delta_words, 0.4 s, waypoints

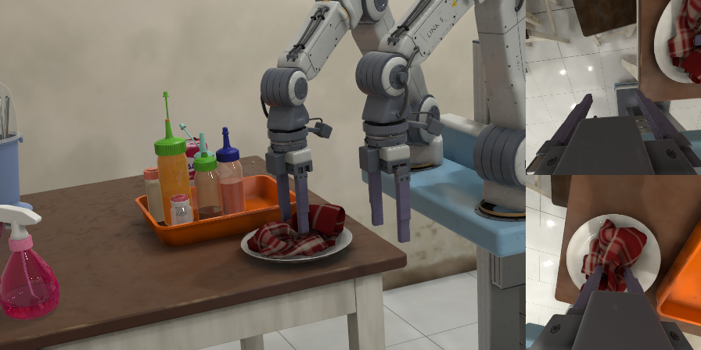R 13 513 1471, 0 100 0, -55 0 84, 41. L 163 478 1317, 0 100 0, -33 0 94, 80. Camera 1316, -2 28 96, 100 8 0

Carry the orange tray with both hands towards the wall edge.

R right 2 up 68 away 11 tipaway 0 open 4 L left 2 away 3 tipaway 0
